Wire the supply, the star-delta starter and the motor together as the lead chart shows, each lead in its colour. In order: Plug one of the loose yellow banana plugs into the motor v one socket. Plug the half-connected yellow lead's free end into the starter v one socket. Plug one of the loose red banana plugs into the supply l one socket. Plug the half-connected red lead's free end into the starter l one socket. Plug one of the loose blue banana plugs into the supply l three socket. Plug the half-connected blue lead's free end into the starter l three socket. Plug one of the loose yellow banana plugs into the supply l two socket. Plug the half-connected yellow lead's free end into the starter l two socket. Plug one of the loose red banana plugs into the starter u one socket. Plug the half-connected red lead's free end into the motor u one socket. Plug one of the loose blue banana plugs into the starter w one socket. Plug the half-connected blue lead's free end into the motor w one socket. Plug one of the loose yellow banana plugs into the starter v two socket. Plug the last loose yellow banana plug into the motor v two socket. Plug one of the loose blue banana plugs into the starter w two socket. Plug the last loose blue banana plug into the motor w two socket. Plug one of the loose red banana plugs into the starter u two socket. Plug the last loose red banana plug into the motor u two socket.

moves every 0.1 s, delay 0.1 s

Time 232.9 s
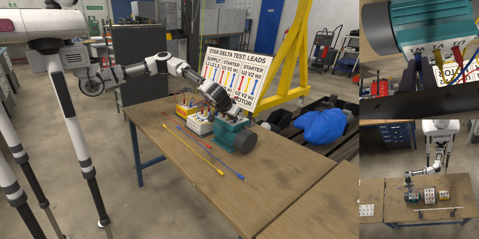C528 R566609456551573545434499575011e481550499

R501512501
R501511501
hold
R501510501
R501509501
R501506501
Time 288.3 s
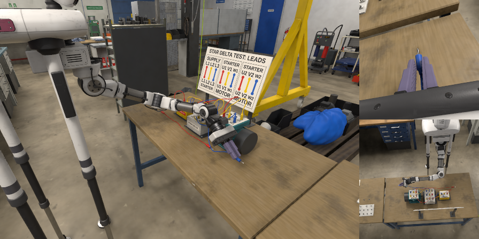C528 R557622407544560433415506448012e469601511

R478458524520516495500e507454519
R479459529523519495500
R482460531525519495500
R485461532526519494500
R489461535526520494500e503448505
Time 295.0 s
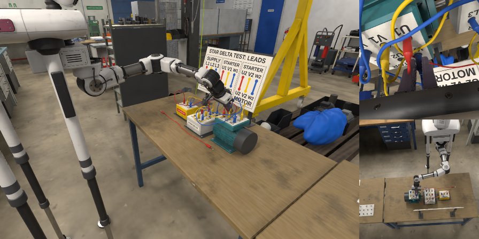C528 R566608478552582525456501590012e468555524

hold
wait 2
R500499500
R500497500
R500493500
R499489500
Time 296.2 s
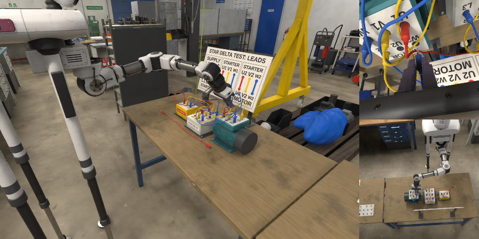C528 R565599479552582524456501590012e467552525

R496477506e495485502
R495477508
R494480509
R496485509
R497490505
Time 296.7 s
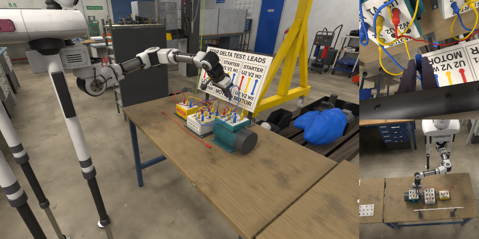C528 R563588483552582524456501590012e464546527

hold
R499498501
hold
hold
hold
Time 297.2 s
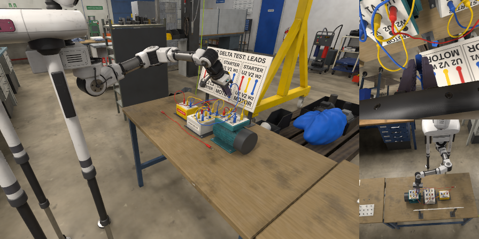C528 R562587483552582524456501590012e463546527

R504501494
R507501488
R512503481
R514506478e516501480
R514512479e515504481
R512517483e513506484
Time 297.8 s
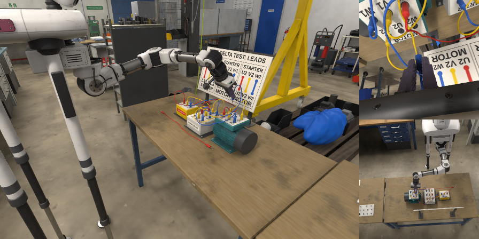C528 R567589476551582525456501590012e470547519

R508521489
R504521495
R501522498
R500523499
R499519501
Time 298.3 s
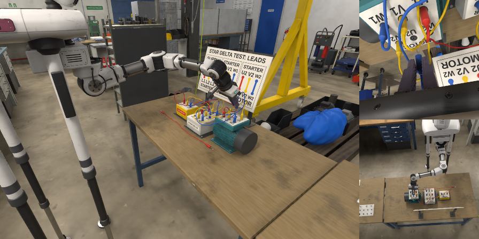C528 R570599472552582524456501590012e472552517

R497514502
R496507505
R495503507e495498507
R494500509e494496508
R493499511e494496508
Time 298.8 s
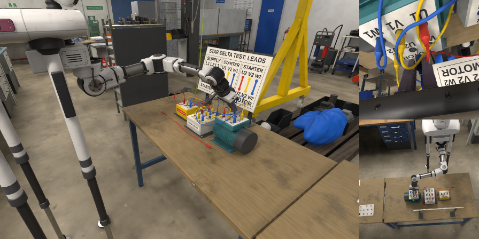C528 R569604473552582524456501590012e471554520

R493499510
R493499510
R494500509
R494501509
R496501507
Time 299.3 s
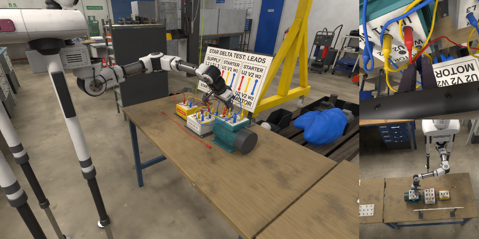C528 R565604478552582524456501590012e467553525

R497500503
R500500499
R502499496
R504500495
R504500495
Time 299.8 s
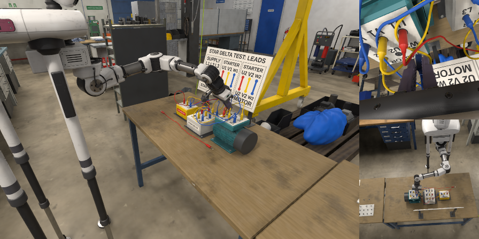C528 R565604479552582524456501590012e468554525

hold
hold
hold
hold
R499499501
R499498501
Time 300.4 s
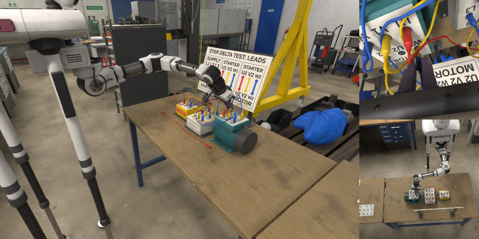C528 R566604478552582524456501590012e468554524

R499500501
R500503501
R500506501
R500507501
R499507501
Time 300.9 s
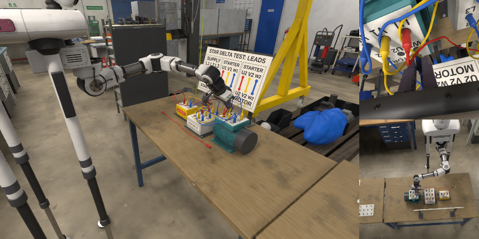C528 R565605478552582524456501590012e468555525

R499507501e501500499
R499507501e502500498
R500508500e502501498
R499508500
R499509500
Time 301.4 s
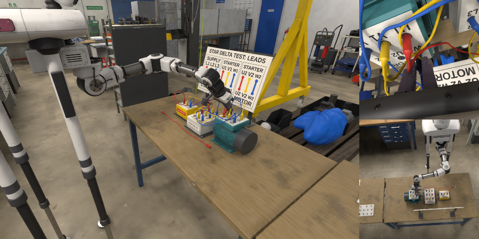C528 R565607478552582524456501590012e468555525

R500511501
R500513501
hold
hold
R500506501
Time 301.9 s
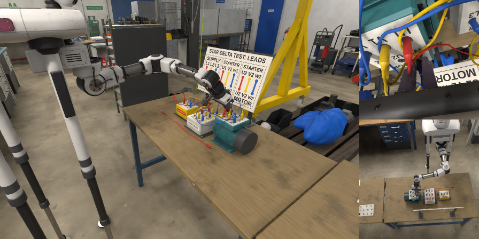C528 R565609478553581524456502590012e468556525

R501504501
R501502501
R500500501
R500498501
R500497501
hold
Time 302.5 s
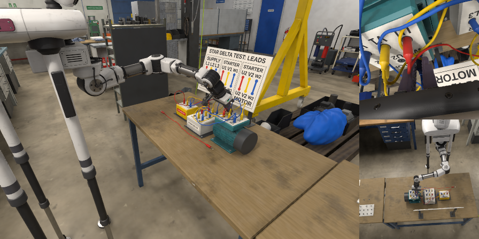C528 R566609478551582524456501590012e468556524

hold
hold
R500499500500500500500
hold
hold
hold
R500500500500500500500
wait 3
R500500500500500500515
R500500500500500500509
hold
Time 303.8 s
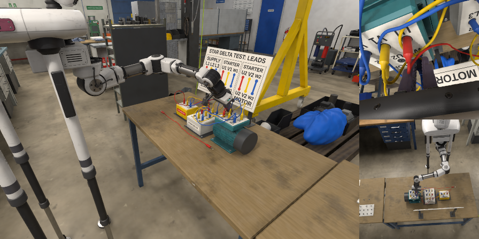C528 R566608478551583524456501590020e468556524

hold
hold
hold
R500499500
R499496500501500499500
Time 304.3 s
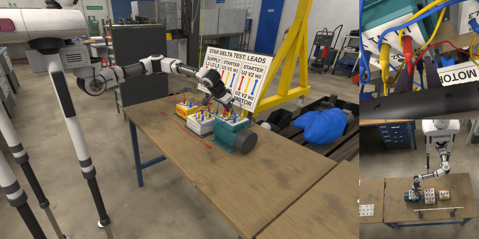C528 R566608478551583523456501590021e468556524

R497492499
R494486498
R491480497500499500500
R486472494e495483502
R482465492e493478503
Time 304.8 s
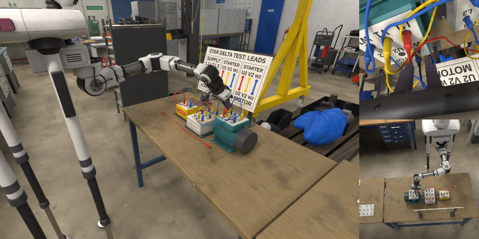C528 R562600477552582524456501590021e467552525

R478459493501501501500e491476504
R476458495501502502500e489477505
R473466500502504505500e487479507
R469476507504507508500e484483511
R465489518506512512500e479488517
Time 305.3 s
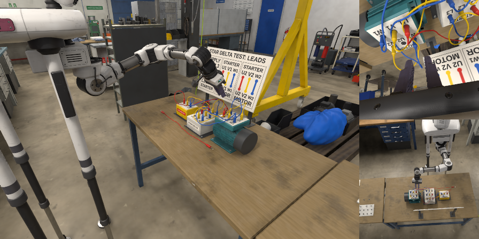C528 R549582476548584524461496592021e461541529

R460500527507515516500e474493522
R455511535508518519500e471498525
R452517539510520521500e469501526
R451521541510521522500e469502524
R451523542510521523529e469502522
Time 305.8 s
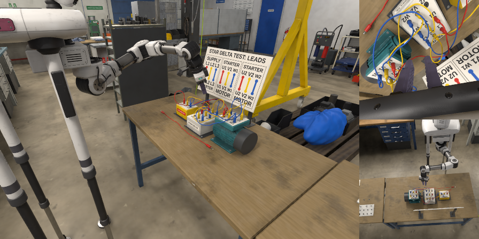C528 R527587492529592526496474597021e446539541

R450526543510522523500e468502520
R449529544511522523500e467503519
R449529544511521522500e467502517
R450529544511521522500e469503515
R454529544510521522500e472502512
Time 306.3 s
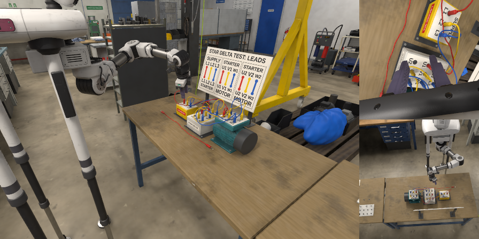C528 R502600514505593537542464583050e430540550

R458529544510521522500e475501509
R460529545510521522500e476498507
R461528547511521522500e477497506
R462527548511521522500e479495504
R464528548510521521500e480496503
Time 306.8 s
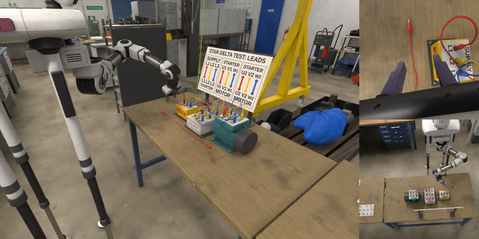C528 R482615538488583555581476554050e417540554

R469530547510520520500e485499503
R474532544509518518500e491502502
R481532536507515515500
R488530527505511512500
R494526517504507507500
